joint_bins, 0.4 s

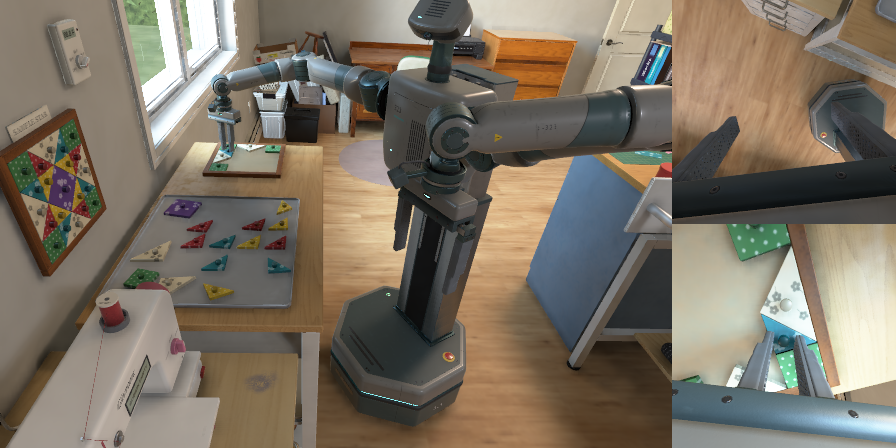R joints 69 88 -80 79 -89 79 -44, 441 -754 880, 0 0 -100, 58 -82 0, 28. L joints -13 119 20 120 117 -80 36, 440 433 1119, 0 0 -100, 0 -100 0, 128. Torso joints 698. Base. Camera 897 840 1594, -45 -70 -56, -86 51 5

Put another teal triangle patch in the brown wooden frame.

135 128 137 145 123 143 146 57 128 128 128 128 128 128 128 255 128 128 128 128
